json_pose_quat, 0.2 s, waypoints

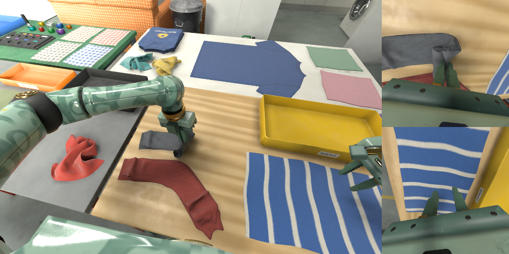R 353 -375 982, 0 0 -100, 95 31 0, 33. L 448 96 920, -2 -17 -98, -19 -97 18, 7. Base. Head 10 52. Camera 127 13 1406, 61 11 -79, 17 -99 0
{"right": {"position": [0.353, -0.375, 0.982], "rotation": [0.001, 0.588, 0.809, 0.000], "gripper": 0.033}, "left": {"position": [0.448, 0.096, 0.920], "rotation": [0.088, 0.991, -0.098, -0.004], "gripper": 0.007}, "base": [0.000, 0.000, 0.000], "head": [0.173, 0.907]}

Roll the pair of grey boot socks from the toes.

{"right": {"position": [0.354, -0.375, 0.981], "rotation": [0.002, 0.584, 0.811, -0.001]}, "left": {"position": [0.451, 0.107, 0.920], "rotation": [0.143, 0.987, -0.071, -0.005], "gripper": 0.008}, "base": [-0.001, 0.000, 0.000]}
